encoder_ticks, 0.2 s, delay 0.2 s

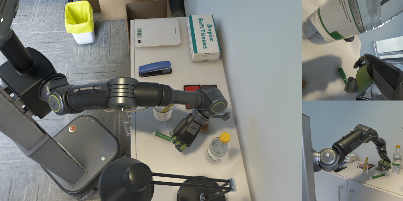R joints 145 47 -24 59 140 109 -70, 267 -513 850, -16 46 -87, -95 -32 0, 21, tips 18 25 98, 20 75 98, 7 50 70, -12 46 64, -26 44 58. Torso joints 623. Camera -38 -692 1793, 33 34 -88, 68 -74 -3
3696,2586,1772,2720,3636,3286,1254,21,18,25,98,20,75,98,7,50,70,-12,46,64,-26,44,58,623

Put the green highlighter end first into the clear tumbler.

3669,2599,1787,2711,3639,3273,1263,21,18,25,98,20,75,98,7,50,70,-12,46,63,-26,44,58,623
